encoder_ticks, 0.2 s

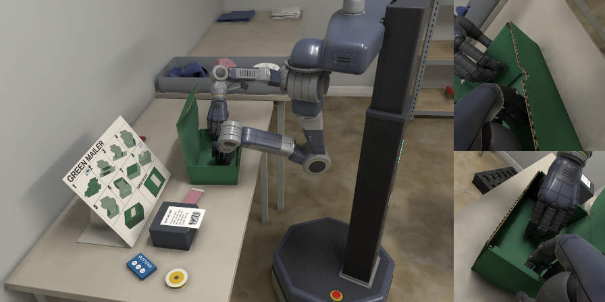R joints -4 53 -45 59 70 -88 -70, 458 94 52, 0 0 -100, -42 91 -1, 29, tips 16 32 122, 21 76 125, 4 77 125, -13 75 121, -28 82 109. L joints 93 -10 -60 117 30 -99 -86, 371 233 18, 19 11 -97, -56 83 -1, 62, tips 15 -8 124, 21 -86 125, 4 -85 125, -13 -85 122, -28 -88 110. Torso joints 544. Base. Camera -253 1123 812, 47 -69 -56, -85 -52 -8
1999,2649,1535,2720,2841,1049,1251,29,16,32,122,21,76,125,4,77,125,-13,75,121,-28,82,109,3102,1934,1368,3382,2384,926,1065,62,15,-8,124,21,-86,125,4,-85,125,-13,-85,122,-28,-88,110,544,0,0,2048

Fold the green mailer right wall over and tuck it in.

2001,2657,1540,2715,2845,1041,1249,27,16,32,123,21,72,125,4,76,124,-13,74,121,-28,82,109,3103,1926,1377,3352,2381,942,1043,47,23,-14,124,24,-88,126,4,-85,125,-13,-85,122,-28,-88,109,543,0,0,2048
